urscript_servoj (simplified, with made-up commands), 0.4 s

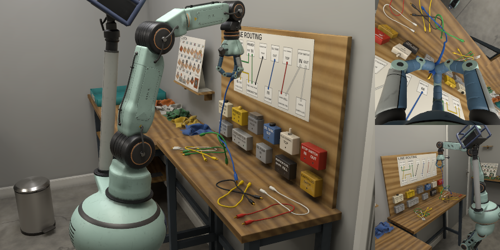R joints -17 3 74 -2 96 -84, 404 114 429, 0 0 -100, -18 98 0, 6, tips 0 -15 133, 5 1 127, -11 7 132. Torso joints 280. Base. Camera -278 -1259 714, 32 90 -29, 94 -35 -2
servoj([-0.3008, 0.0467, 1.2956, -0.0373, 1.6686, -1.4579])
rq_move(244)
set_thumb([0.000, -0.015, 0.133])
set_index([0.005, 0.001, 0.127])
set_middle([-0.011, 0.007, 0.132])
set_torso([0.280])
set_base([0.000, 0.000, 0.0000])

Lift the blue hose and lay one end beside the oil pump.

servoj([-0.2970, 0.0527, 1.2523, -0.0401, 1.7064, -1.4560])
rq_move(255)
set_thumb([0.000, -0.007, 0.127])
set_index([0.004, 0.000, 0.127])
set_middle([-0.004, -0.002, 0.125])
